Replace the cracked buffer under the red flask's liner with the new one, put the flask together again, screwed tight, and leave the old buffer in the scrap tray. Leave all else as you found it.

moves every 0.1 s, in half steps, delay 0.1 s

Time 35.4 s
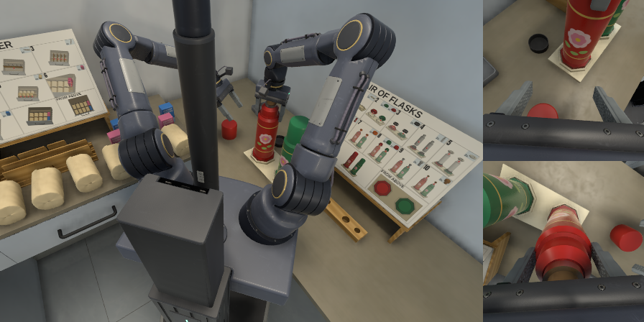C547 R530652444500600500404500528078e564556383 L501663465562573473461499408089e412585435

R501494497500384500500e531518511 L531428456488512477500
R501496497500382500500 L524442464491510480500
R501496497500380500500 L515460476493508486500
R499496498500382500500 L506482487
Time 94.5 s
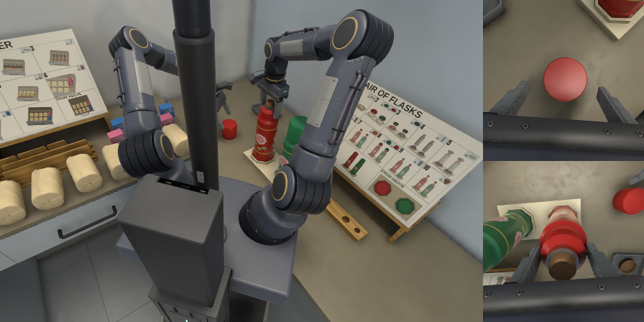C547 R530646445499600499442500582061e560554380 L489688481541591490476500403100e420590440

R501498497500500500493
hold
hold
hold
R499498498500516500500 L505508496
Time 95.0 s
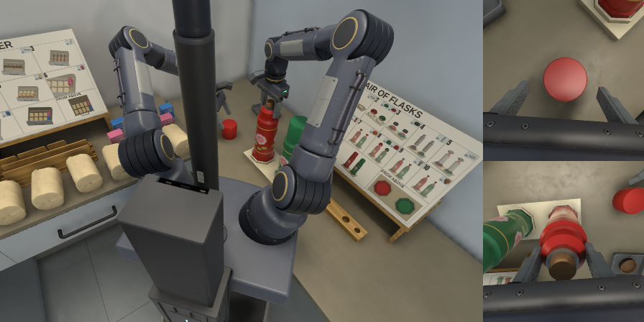C547 R530646445499600499442500582060e560554380 L489688481541591490476500403100e420590440

R499500498500542500500 L512524492
R499500498500562500500 L520538489
R499500498500570500500 L522546490
R499500496500562500500 L521544493500500500493
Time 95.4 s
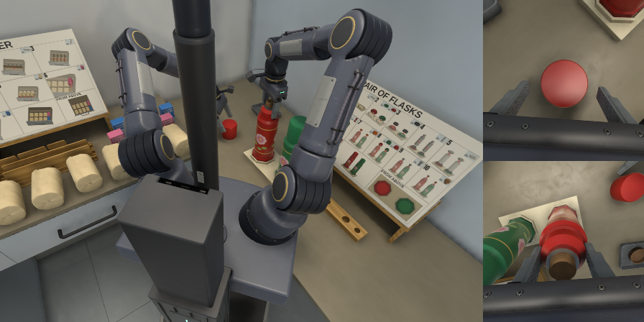C547 R530646445499600500463500593060e559553380 L491692480541591490476500403100e421592442

R499500496500548500500 L515534495
R499500498500530500500 L509520497
R501500497500516500500 L505508496
hold
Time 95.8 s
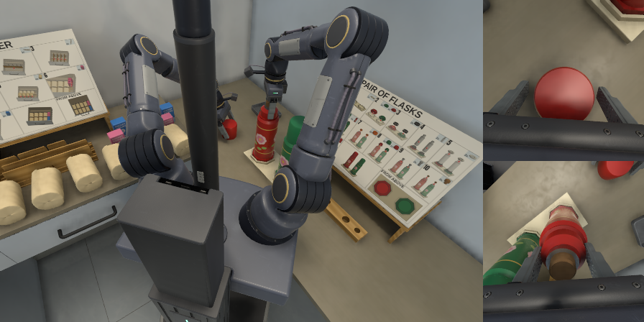C547 R530646445499600500495500600060e556552379 L494700479541591489476500403098e424597445

L499498498500498500493
hold
L499498498500500500493
hold
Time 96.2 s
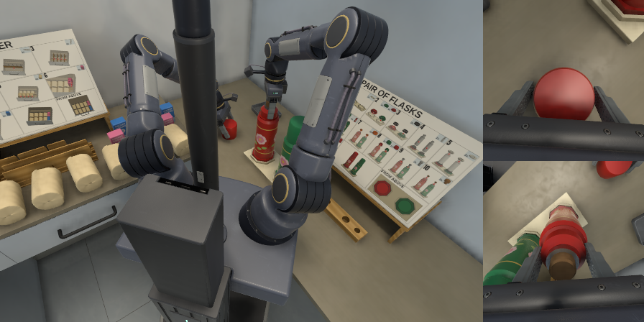C547 R530646445499600500496500600060e556552379 L494700479541591490477500403086e424597445

L501498497501500502493
hold
L499498498500500500493
hold
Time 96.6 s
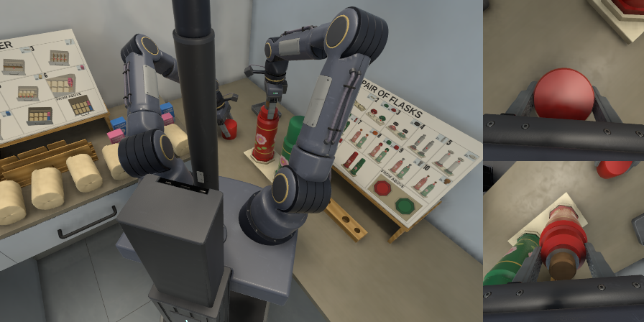C547 R530646445499600500496500600060e556552379 L495700479540591490477500403072e425597445

R499500498499506498540
hold
L502498499500500500493
L502498499500500500504
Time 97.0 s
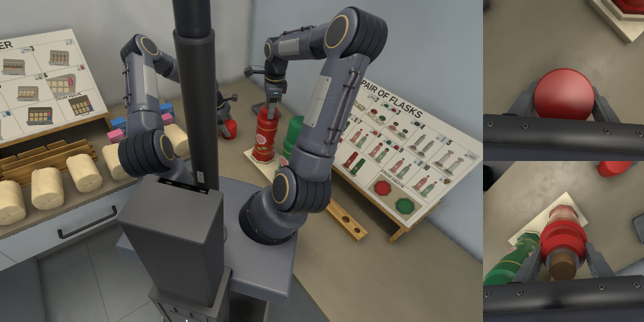C547 R530646445500600500496500600061e556552379 L494700479541591490476500403070e425597445

hold
hold
hold
hold
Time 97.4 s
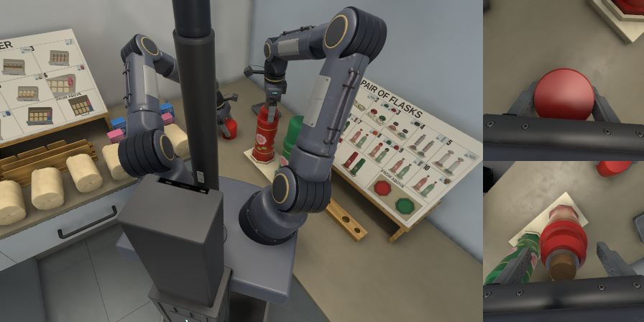C547 R530647445500600500498500600101e556552379 L495700479541591490476499403070e425597445

L499492498
L499468498
L501436497500496500500
L508406497500490500500
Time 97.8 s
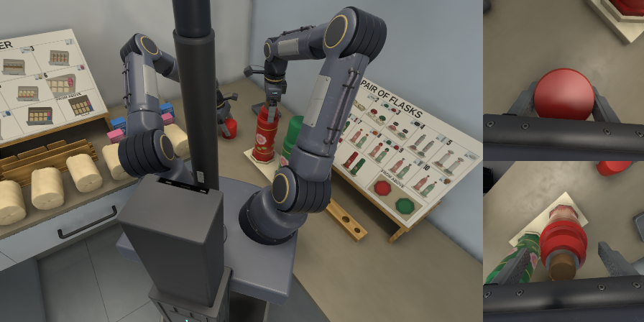C547 R530647445500600500498500600100e556552379 L494698479541591490477499403070e424596444

R501492496 L512388498500484500500
R501474496501498502500 L515378499500476500500
R501452497501494502500 L516382499500472500500
R501434497500494500500 L523384492500470500500
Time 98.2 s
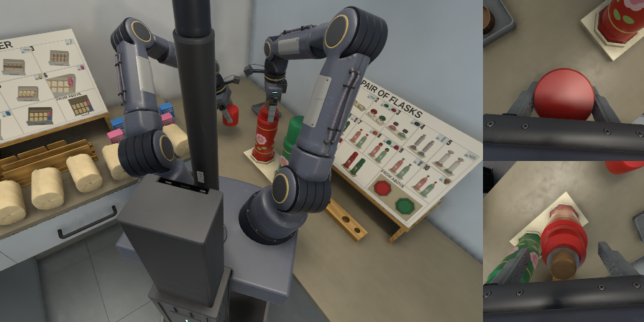C547 R530645444500600500498500600100e556552378 L496677480542591494487500401070e424581437

R503428497500494500500 L530388481500470500500
R515434495500494500500 L538392470500470500500
R533442493 L547398459500472500500
R562450489500496500500 L552408448500474500500
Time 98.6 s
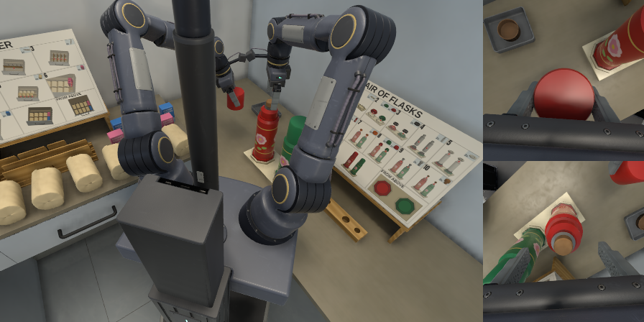C547 R531631444499600500494500600100e557550373 L502654477542591504509500400070e427566425

R583454489 L556416441500476500500
R595456487 L560420435500478500500
R592460485 L561426433500480500500
R592462485 L565430429500480500500
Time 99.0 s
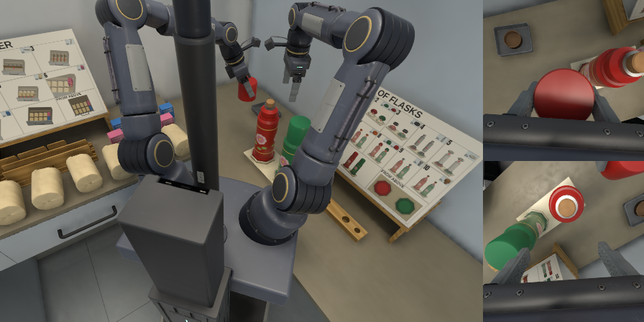C547 R546622443499600500492500600100e562549367 L513636466540591511526500404070e432556413

R582468487 L564440427500478500500
R562476489 L563454430500480500500
R540484493 L555472437500482500500
R520492495 L538498455499488498500
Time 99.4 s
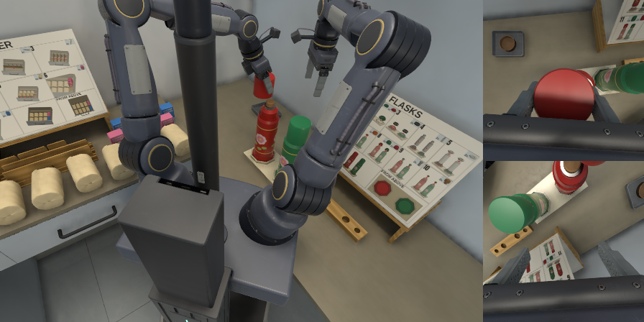C547 R563615440499600500492500600100e566549362 L526624452538591517540500408070e438551404

L519518475499494498500
L503518490
hold
L499498498500500500500
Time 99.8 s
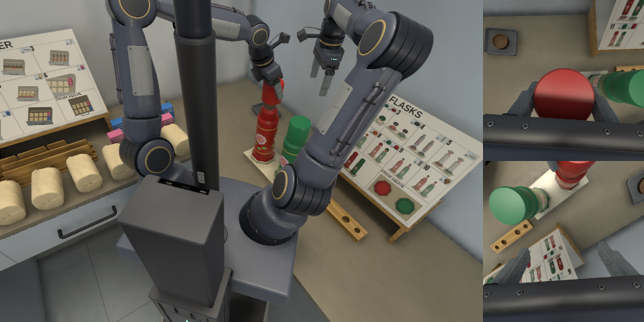C547 R565614440499600500492500600100e566549362 L532625446538591519546500411070e442550403

hold
hold
L497498499
hold
L495498498
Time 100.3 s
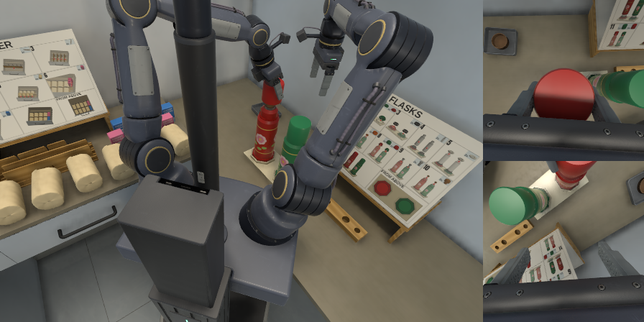C547 R565614440499600500492500600100e566549362 L532625446538591519546500411070e442550403

R497498499
hold
hold
hold
L497520499
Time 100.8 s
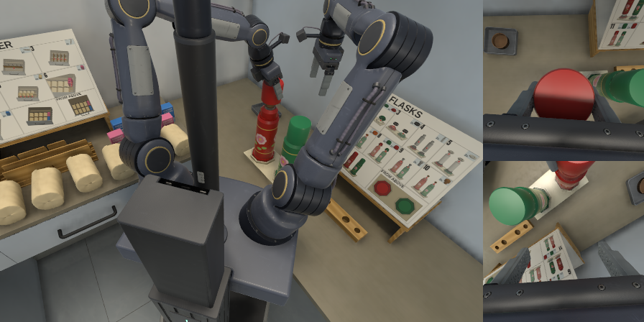C547 R565614440499600500492500600100e566549362 L532625445538591519546500411070e441550403

L497540499
L497552499
L499550498
L497546499
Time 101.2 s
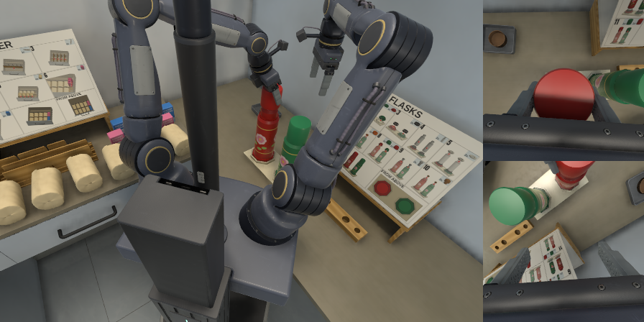C547 R565614440499600500492500600100e566549362 L532632446537591519546500411070e443550405

L497540499500500500530
L499530498
L499520498
L497508499
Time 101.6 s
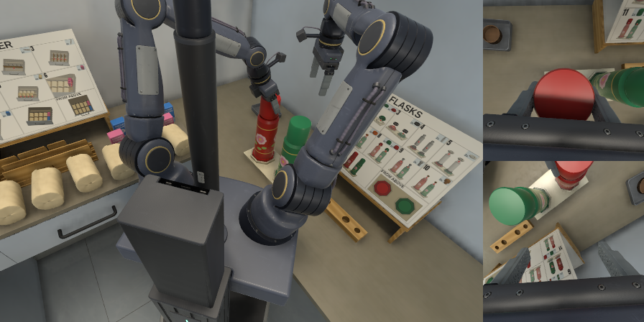C547 R565614440499600500492500600100e566549362 L532641446537591519546500411070e445552407

hold
hold
L499498498
hold
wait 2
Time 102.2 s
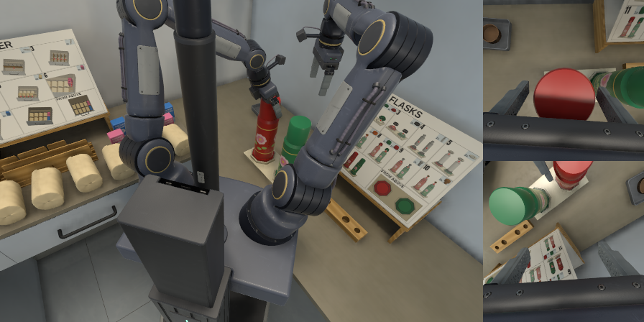C547 R565614440499600500492500600100e566549362 L532642446537591519545500411100e446552407

L489480493
L482458489
L471434484
L468424481
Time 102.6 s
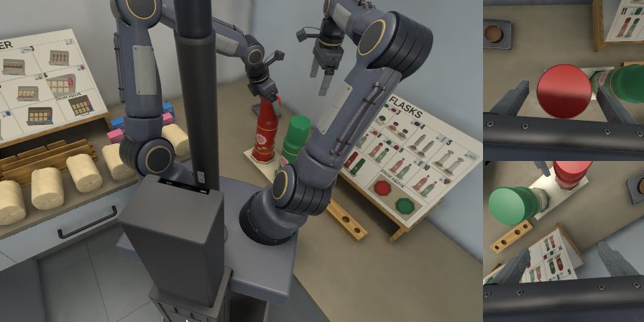C547 R565614440499600500492500600100e566549362 L529637445537591519545500411100e443551405

L466420482
L468424481
L476440485
L482456489
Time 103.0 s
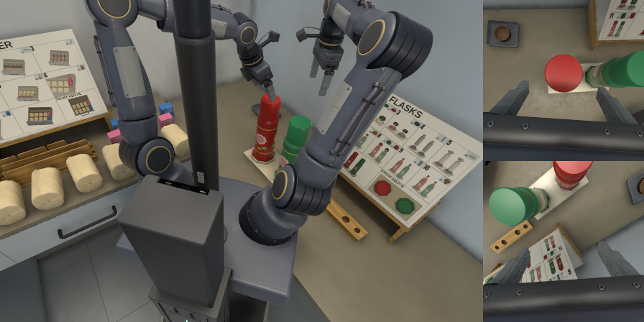C547 R565614440499600500492500600100e566549362 L523621441538591519545500411100e434548397

L489476493
hold
hold
hold
hold
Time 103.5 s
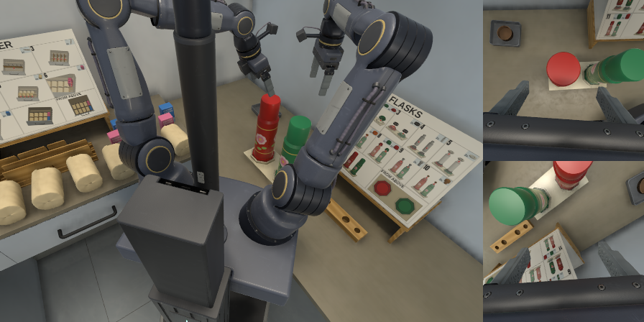C547 R565614440499600500492500600100e566549362 L521617440537591519545500411100e431547394

hold
L501500497
hold
hold
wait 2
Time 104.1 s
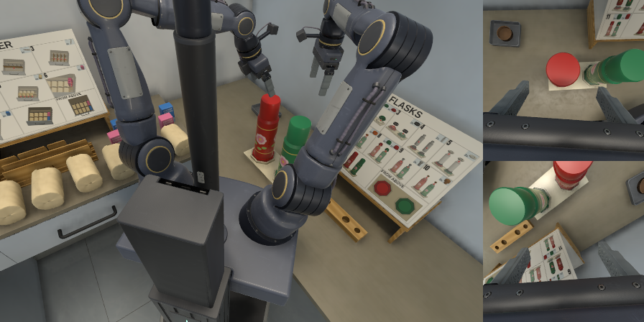C547 R565614440499600500492500600100e566549362 L522617440537591519545500411100e431547395

hold
hold
hold
hold
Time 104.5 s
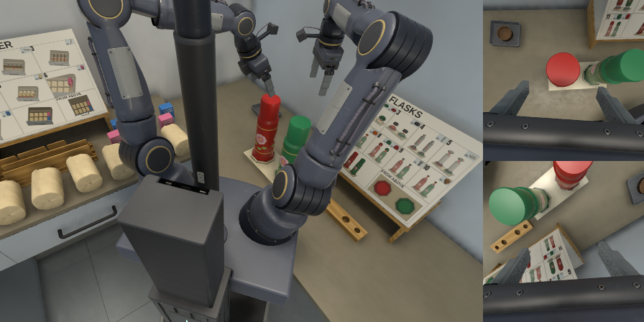C547 R565614440499600500492500600100e566549362 L522617440537591519545500411100e431547395

hold
hold
hold
hold
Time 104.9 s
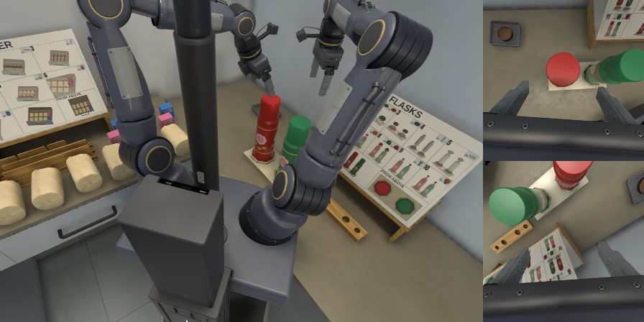C547 R565614440499600500492500600100e566549362 L522617440537591519545500411100e431547395

done
